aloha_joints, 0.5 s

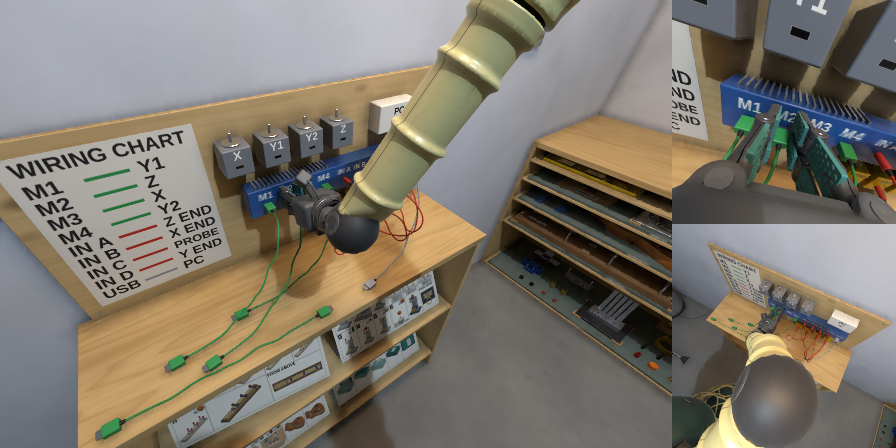R joints 138 15 22 127 15 63 150, 791 -129 1005, 96 0 -30, 0 -100 0, 19. Torso joints 584. Camera 278 96 1387, 64 -42 -64, -55 -84 1
[2.405, 0.260, 0.383, 2.217, 0.270, 1.094, 2.620, 0.17, 0.584]

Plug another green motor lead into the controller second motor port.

[2.397, 0.262, 0.384, 2.193, 0.263, 1.082, 2.617, 0.00, 0.584]
